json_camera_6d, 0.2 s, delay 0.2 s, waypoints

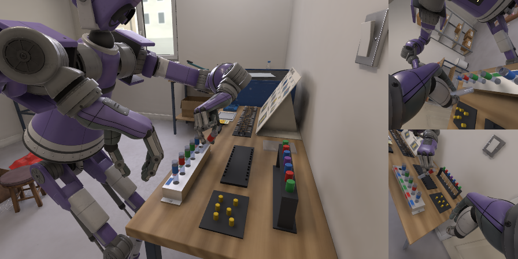R -106 70 385, 2 93 37, 98 -9 17, 19, tips 15 30 125, 21 64 125, 4 64 125, -12 64 122. L 38 28 608, 3 99 -11, 89 3 46, 4, tips 15 -33 124, 16 -60 126, 6 -45 63, -10 -43 56. Base. Camera 1190, -2 -93 -37
{"right": {"position": [-0.106, 0.070, 0.385], "rotation": [-0.190, -0.361, 0.913, 0.981, -0.093, 0.168], "gripper": 0.019, "thumb": [0.015, 0.030, 0.125], "index": [0.021, 0.064, 0.125], "middle": [0.004, 0.064, 0.125], "ring": [-0.012, 0.064, 0.122]}, "left": {"position": [0.038, 0.028, 0.608], "rotation": [-0.458, 0.113, 0.882, 0.888, 0.029, 0.458], "gripper": 0.004, "thumb": [0.015, -0.033, 0.124], "index": [0.016, -0.060, 0.126], "middle": [0.006, -0.045, 0.063], "ring": [-0.010, -0.043, 0.056]}, "base": [0.000, 0.000, 0.000]}

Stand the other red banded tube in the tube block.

{"right": {"position": [-0.106, 0.070, 0.386], "rotation": [-0.181, -0.361, 0.915, 0.983, -0.087, 0.160], "gripper": 0.019, "thumb": [0.015, 0.029, 0.125], "index": [0.021, 0.064, 0.125], "middle": [0.004, 0.063, 0.125], "ring": [-0.012, 0.064, 0.122]}, "left": {"position": [0.044, 0.004, 0.674], "rotation": [-0.271, 0.346, 0.898, 0.961, 0.042, 0.274], "gripper": 0.000, "thumb": [0.016, -0.046, 0.120], "index": [0.018, -0.046, 0.120], "middle": [0.006, -0.045, 0.063], "ring": [-0.010, -0.043, 0.056]}, "base": [0.000, 0.000, 0.000]}
